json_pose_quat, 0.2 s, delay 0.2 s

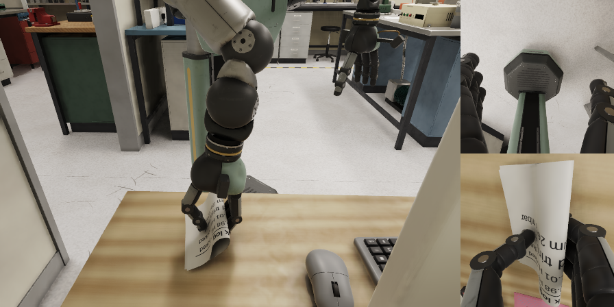R 512 -531 775, -11 -15 -98, 55 81 -19, 5, tips 0 -12 144, 23 11 146, 0 10 146, -23 10 146. L 485 -3 923, 0 0 -100, 0 -100 0, 126, tips 0 76 145, 23 -74 147, 0 -74 147, -23 -74 147. Camera 841 -778 1149, -64 59 -49, 68 74 -1
{"right": {"position": [0.512, -0.531, 0.775], "rotation": [0.030, -0.293, -0.951, 0.089], "gripper": 0.005, "thumb": [0.000, -0.012, 0.144], "index": [0.023, 0.011, 0.146], "middle": [0.000, 0.010, 0.146], "ring": [-0.023, 0.010, 0.146]}, "left": {"position": [0.485, -0.003, 0.923], "rotation": [0.001, -1.000, 0.000, 0.001], "gripper": 0.126, "thumb": [0.000, 0.076, 0.145], "index": [0.023, -0.074, 0.147], "middle": [0.000, -0.074, 0.147], "ring": [-0.023, -0.074, 0.147]}}

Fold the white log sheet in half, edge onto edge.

{"right": {"position": [0.513, -0.529, 0.767], "rotation": [-0.001, -0.294, -0.956, -0.013], "gripper": 0.009, "thumb": [0.000, -0.014, 0.144], "index": [0.023, 0.013, 0.146], "middle": [0.000, 0.013, 0.146], "ring": [-0.023, 0.013, 0.146]}, "left": {"position": [0.485, -0.002, 0.923]}}
